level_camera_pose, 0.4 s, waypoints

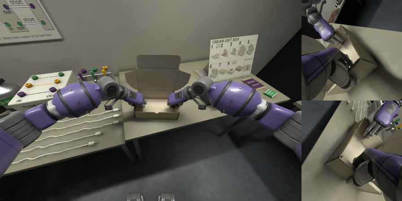R 147 487 365, 18 94 27, -98 16 10, 3, tips 14 34 126, 23 52 121, 7 53 120, -11 43 53. L -82 471 361, -7 94 34, -100 -8 0, 23, tips 15 -34 124, 23 -74 125, 6 -71 125, -10 -40 63. Base. Head 0 50. Camera 522, 0 76 65, 100 0 0
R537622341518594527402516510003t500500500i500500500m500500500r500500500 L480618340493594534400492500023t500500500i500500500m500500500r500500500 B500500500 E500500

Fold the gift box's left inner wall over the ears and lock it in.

R537626341519595525402517510000t507549473i498492496m498491497r500500504 L480618341493594534400492500007t501488496i500504500m500504499r500499499 E501500
